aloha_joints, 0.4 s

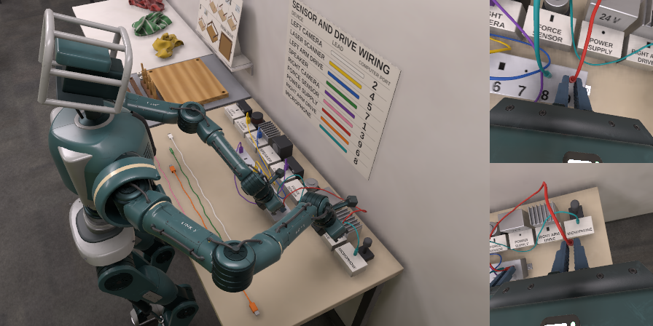R joints 95 69 -107 93 76 -51 30, 560 -412 180, 51 0 -86, 1 -100 0, 10. L joints 76 -22 -112 52 54 -65 89, 520 -169 55, 54 0 -84, -1 -100 -1, 11. Torso joints 438. Base. Camera -12 -936 1167, 33 64 -70, 89 -46 0
[1.321, -0.377, -1.953, 0.900, 0.941, -1.130, 1.562, 0.10, 1.665, 1.205, -1.866, 1.623, 1.331, -0.883, 0.519, 0.10, 0.438, 0.000, 0.000, 0.000]

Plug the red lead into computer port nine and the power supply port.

[1.318, -0.374, -1.942, 0.895, 0.961, -1.132, 1.540, 0.00, 1.666, 1.205, -1.865, 1.622, 1.333, -0.886, 0.517, 0.00, 0.437, 0.000, 0.000, 0.000]
